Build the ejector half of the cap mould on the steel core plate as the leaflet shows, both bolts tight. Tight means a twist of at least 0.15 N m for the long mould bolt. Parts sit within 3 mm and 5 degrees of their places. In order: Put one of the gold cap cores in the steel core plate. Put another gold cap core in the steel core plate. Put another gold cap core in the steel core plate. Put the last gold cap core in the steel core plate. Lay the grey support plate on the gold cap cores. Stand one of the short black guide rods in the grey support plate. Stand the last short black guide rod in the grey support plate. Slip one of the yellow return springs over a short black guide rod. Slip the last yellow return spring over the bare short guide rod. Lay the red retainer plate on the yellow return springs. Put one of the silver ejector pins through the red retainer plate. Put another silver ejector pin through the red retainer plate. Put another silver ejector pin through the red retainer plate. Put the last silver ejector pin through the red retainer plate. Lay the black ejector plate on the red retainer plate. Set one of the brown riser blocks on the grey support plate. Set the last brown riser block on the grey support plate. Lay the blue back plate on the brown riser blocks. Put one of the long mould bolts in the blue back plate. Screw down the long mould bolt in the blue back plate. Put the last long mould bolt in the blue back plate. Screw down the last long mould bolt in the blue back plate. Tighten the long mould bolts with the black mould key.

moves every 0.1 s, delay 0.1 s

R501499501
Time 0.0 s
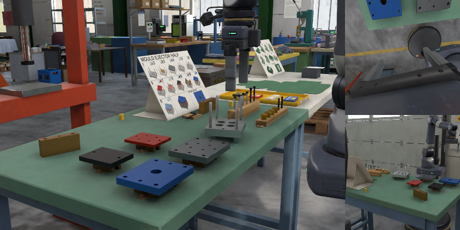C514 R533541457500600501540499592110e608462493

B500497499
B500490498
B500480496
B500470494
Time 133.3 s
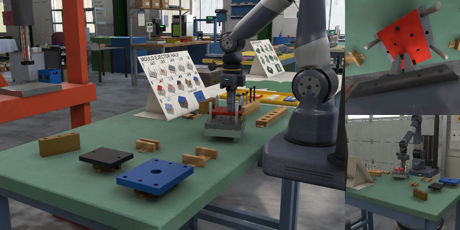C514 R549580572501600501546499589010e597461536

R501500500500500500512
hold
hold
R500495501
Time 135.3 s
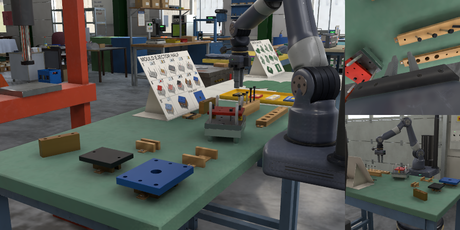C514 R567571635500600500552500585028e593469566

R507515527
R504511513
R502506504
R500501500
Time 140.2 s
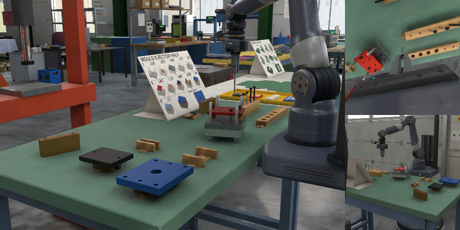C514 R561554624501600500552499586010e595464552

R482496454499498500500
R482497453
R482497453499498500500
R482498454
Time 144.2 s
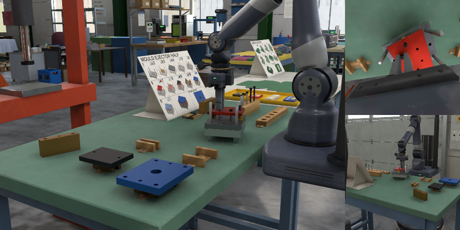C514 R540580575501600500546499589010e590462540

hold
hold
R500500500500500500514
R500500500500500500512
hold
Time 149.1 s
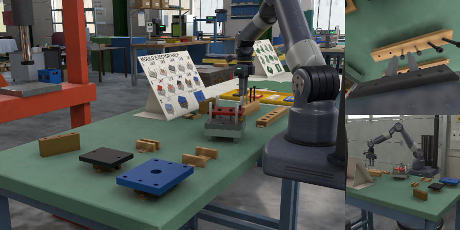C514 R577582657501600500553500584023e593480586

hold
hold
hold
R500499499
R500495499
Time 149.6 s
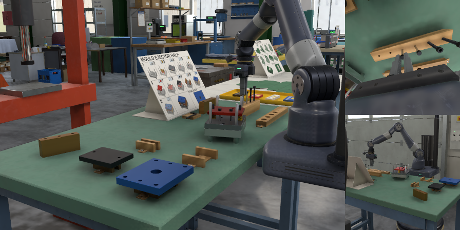C514 R577582657501600500553500584010e593480585

R500490499
R500480500
R500472500
R500467499
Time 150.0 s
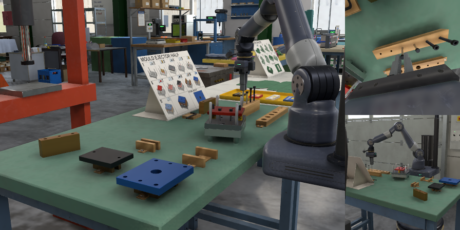C514 R577576657501600500554500584010e594479584

R500466499
R501473499
R501481500
R500491499
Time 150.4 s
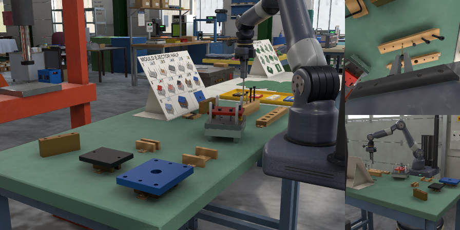C514 R577564657501600500554500584010e595476579

hold
hold
hold
R499494495
R496488489
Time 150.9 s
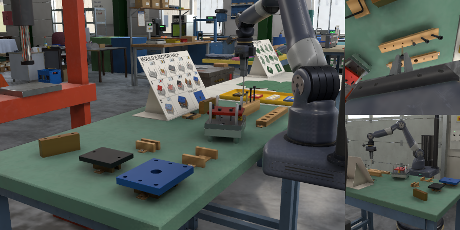C514 R577562657501600500554500584010e595475579

R490485476
R485486463500499500500
R481487456500498500500
R480490455
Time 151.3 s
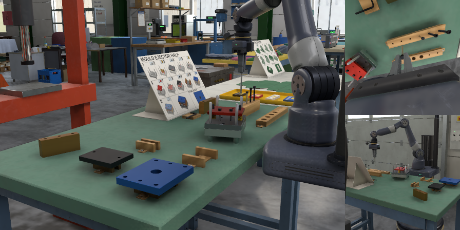C514 R571556646501600501553499585010e594470570

R480493454499498500500
R480494454
R480495454499498500500
R481496454
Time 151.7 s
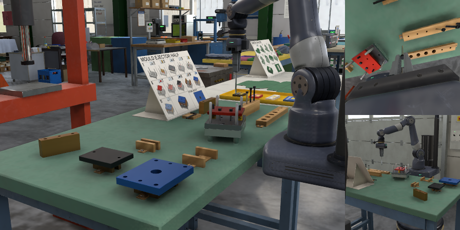C514 R562553626501600500551499586010e595465555

R481496454500499500500
R480497454500499500500
R480498454499498501500
R481500456499498501500
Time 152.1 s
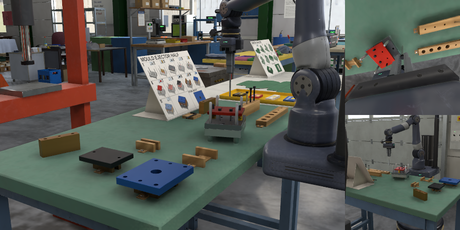C514 R553552606501600501549499587010e597461542

R481503456499498500500
R482506459
R487508470
R492510483
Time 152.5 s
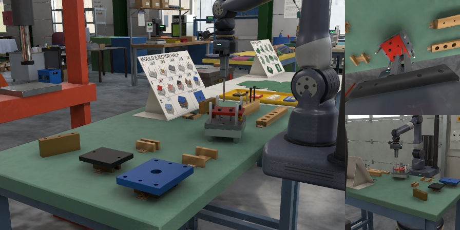C514 R544554588501600501547499588010e600461535

R497507494
R499502498500499500500
hold
hold
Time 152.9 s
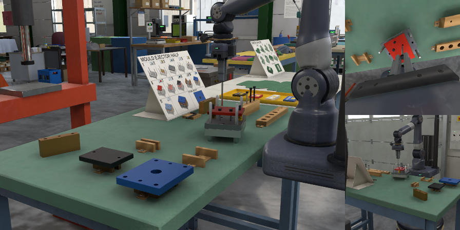C514 R543556585501600500546499589010e600460534

hold
R501500501
R501501501
R501503502
R500505502
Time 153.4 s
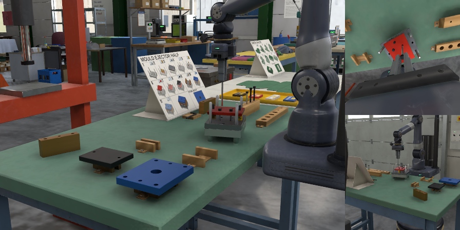C514 R543556585501600500546499589010e600460534

R500506501
R500506500
R501505500
R501504500
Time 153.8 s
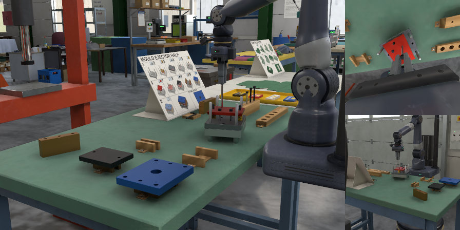C514 R543559586501600500546499589010e599461535

hold
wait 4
R500500501
hold
R501500501
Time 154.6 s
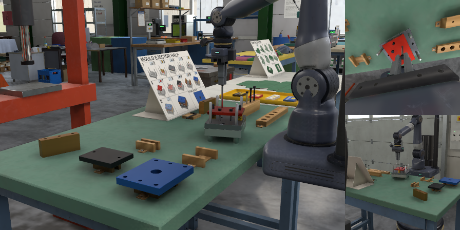C514 R543560586501600500546499589010e599461536

hold
hold
hold
R500507500
R500515500
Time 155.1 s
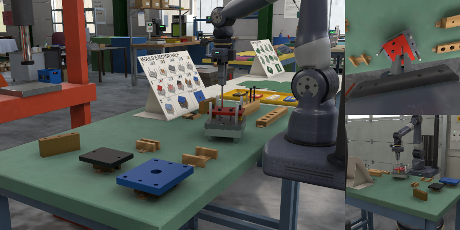C514 R543560586501600500546499589010e599461536

R501522500
R501526500
R500528500
R500526500
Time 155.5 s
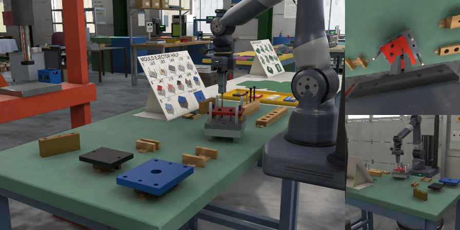C514 R543569586501600500546499589010e595461539

R501522500
R501516500
R500511500
R500506500
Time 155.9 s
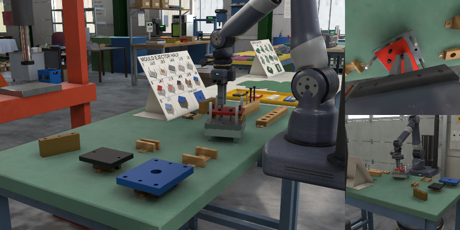C514 R543579586501600500546499589010e590463544

hold
hold
hold
R501500500500500500515
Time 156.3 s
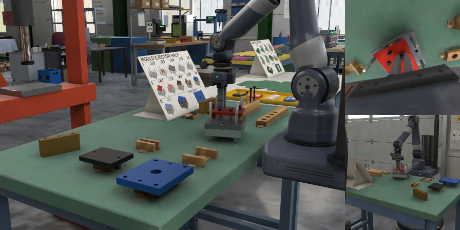C514 R543580586501600500546499589010e589463545

R501500500500500500512
hold
hold
R500496501
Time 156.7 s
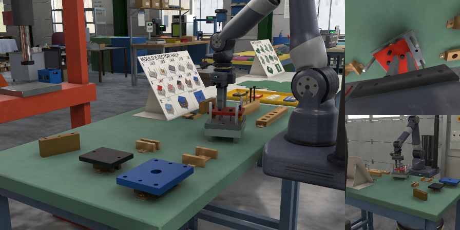C514 R543581586501600500546499589022e589463545

R501489501
R505484509
R511483524500501501500
R517486536500502500506
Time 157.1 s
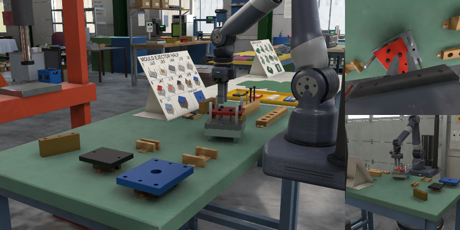C514 R544576589501600500546499589022e591462543

R521490543
R522494546500501500500
R522496548
R522498546500502500500
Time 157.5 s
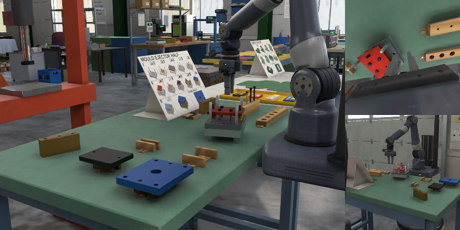C514 R554572607500600500548500588028e592463549

R522499547
R522499547
R522499547501501499500
R522500546501502499500
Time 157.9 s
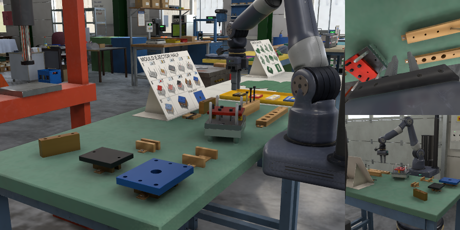C514 R564571628500600499550501587028e592466560

R523501547501502500500
R523502547
R522503546501502500500
R521505545
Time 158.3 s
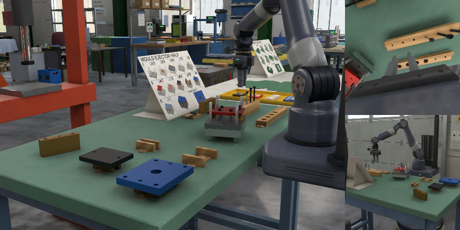C514 R574572648500600499552500586028e593472573

R521507545
R518509537500501500500
R512511524
R505509511
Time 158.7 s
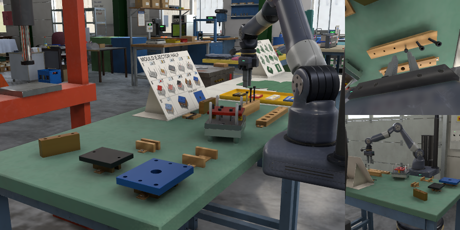C514 R583576665500600499553501585028e596481587

R502504504
R501500500
hold
hold
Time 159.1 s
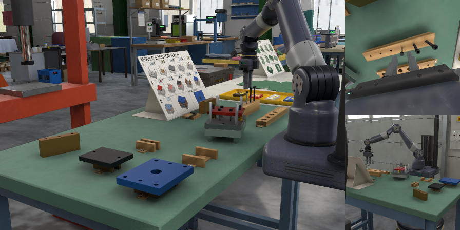C514 R584578667500600499553500585028e596484590

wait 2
R499499498
hold
R500499499
hold
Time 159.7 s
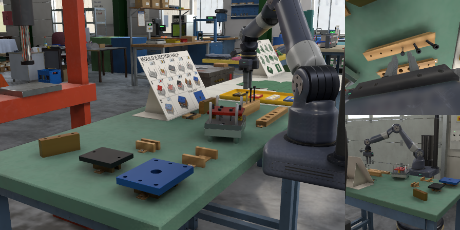C514 R583578666500600500553500585028e596484590

hold
R500504499
R500508500
R500509500
R500507499
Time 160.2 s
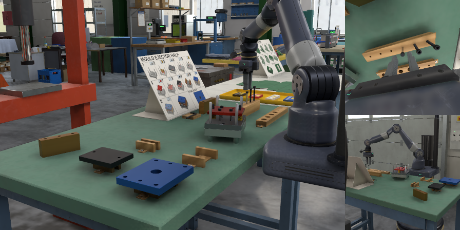C514 R583579667500600500553500585028e596484590

R500505499
R500504499
hold
R501501499
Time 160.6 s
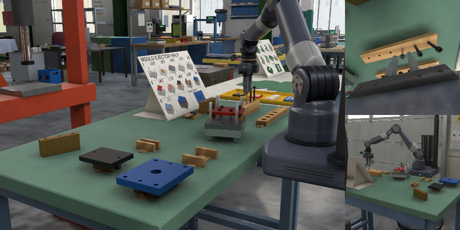C514 R583582667500600500553500585028e596485591

R501500499500500500472
hold
hold
hold
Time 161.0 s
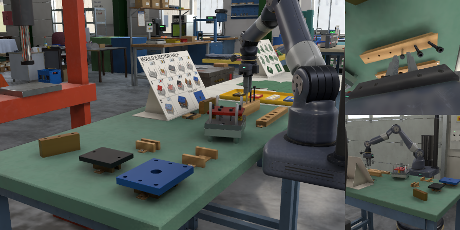C514 R583583666500600499553500585020e596485592

hold
hold
hold
R500495500
R500489499
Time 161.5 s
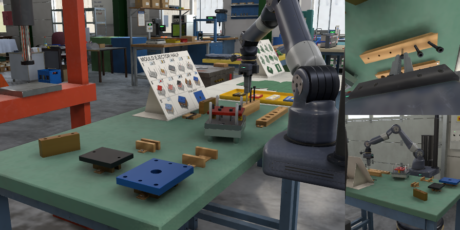C514 R583583667500600499553500585010e596485592

R500480499
R500472499
R500467500
R500467499
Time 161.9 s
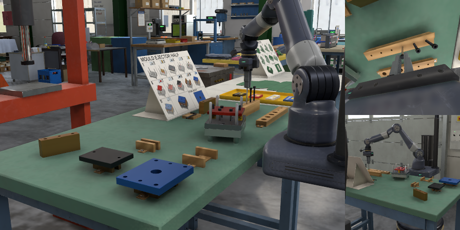C514 R583575667500600500553500585010e596483589

R500472499
R500481499
R501491500
R501496499
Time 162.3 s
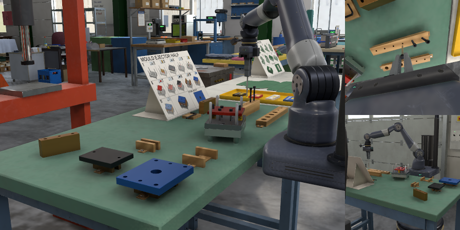C514 R583563667500600500553500585010e597480586

hold
hold
R498494494
R495487485
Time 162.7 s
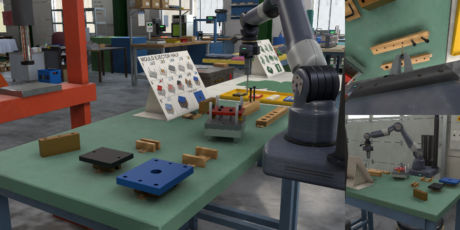C514 R583562666500600499553500585010e597480586

R490484469
R486486456500499500500
R483489450500498500500
R483491447
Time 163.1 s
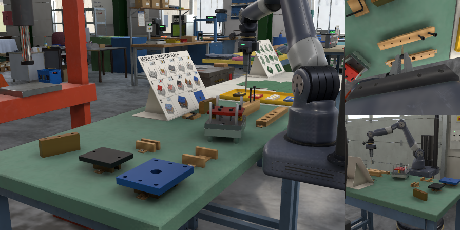C514 R579557655501600500553500585010e596473575

R483493447499499500500
R483494448499498500500
R483495448
R483495448500499500500
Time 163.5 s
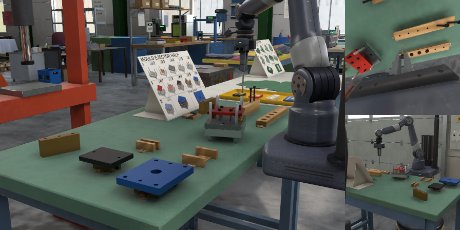C514 R571554633501600500551499586010e596465557

R483496448500498500500
R483497448
R483499448499499500500
R482500448499499500500
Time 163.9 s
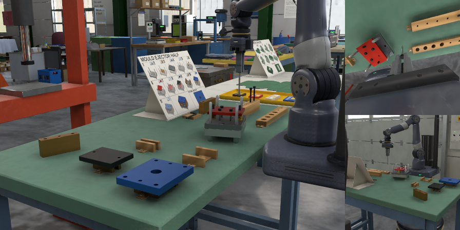C514 R563552610501600501549499587010e600461540

R483502449499498501500
R484505451
R488508465499499500500
R492510479
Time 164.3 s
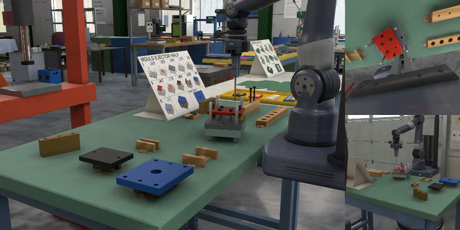C514 R555553588501600501547499588010e606460529

R496507491
hold
hold
hold
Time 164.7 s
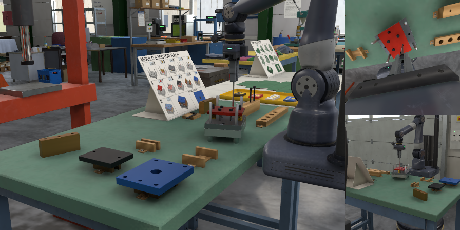C514 R553556582501600500547499589010e607460528

hold
hold
R500500502
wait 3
R501502500
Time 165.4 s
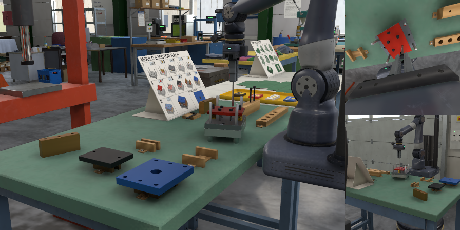C514 R553556583501600500547499588010e607460529

R501504500
R501506500
R501506500
R501506500
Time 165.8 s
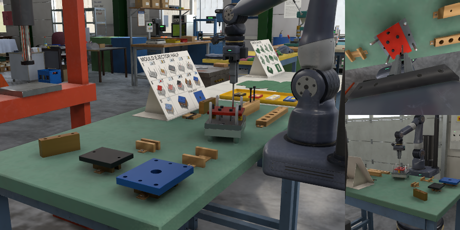C514 R553558583501600500547499588010e606460529

R500505500
R500503500
hold
hold
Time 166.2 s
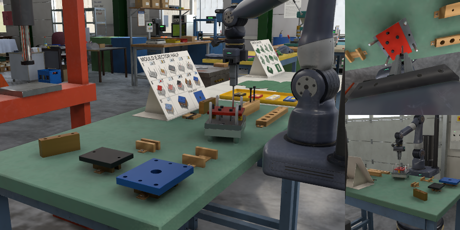C514 R553560583501600500547499589010e605460530

hold
R500507501
R500515501
R500522501
R501526500
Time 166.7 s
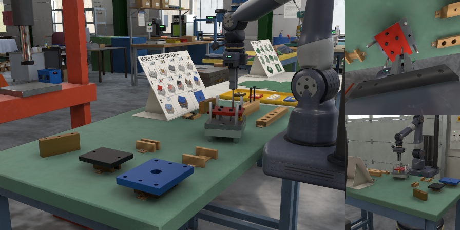C514 R553564583501600500547500589010e604460531

R500527500
R500526500
R500522500
R501517500
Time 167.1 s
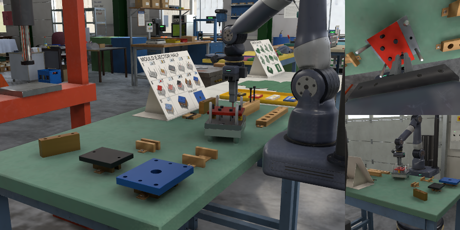C514 R553576583501600500546500589010e598461537

R501511500
R500507500
hold
hold
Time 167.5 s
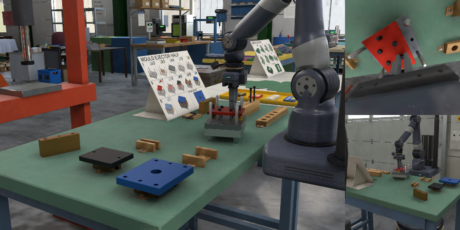C514 R553581583501600500546499589010e595461540

hold
R501500500500500500515
R501500500500500500512
hold
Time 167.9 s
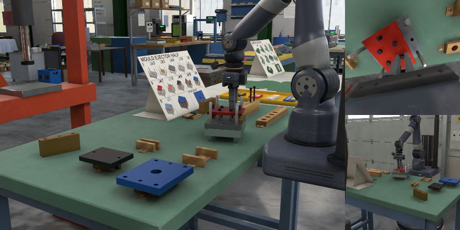C514 R553581583501600500546499589018e595461540

hold
R500498500
R500491500
R498483499
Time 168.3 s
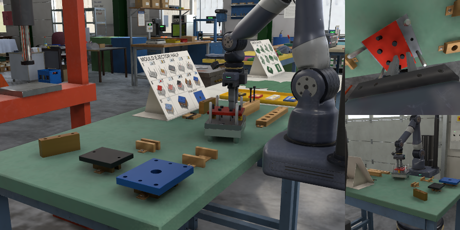C514 R553580583501600500546499589022e595461540

R490474493
R481471485500500500540
R471476476500501500540
R464485471500501500540
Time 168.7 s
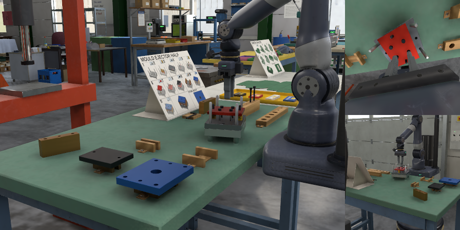C514 R547569578501600501547499588032e600461535

R460492469499501500540
R459497468499501501540
R459501468500501501540
R460503468500501500540
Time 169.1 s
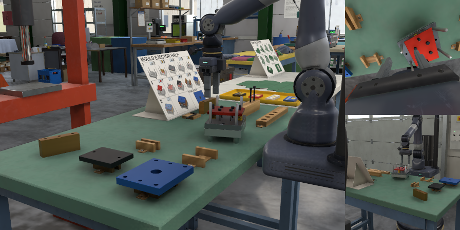C514 R529566565501600501548499588068e595461535

R459505468499502500537
R460507469
R459508469499501501500
R460508468500501501500
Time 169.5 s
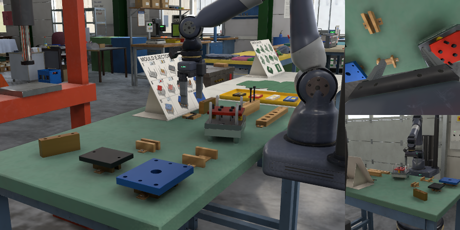C514 R511568551501600501550499587104e583463535

R459509468500501501500
R460509469499501501500
R460510469499501501500
R460510469
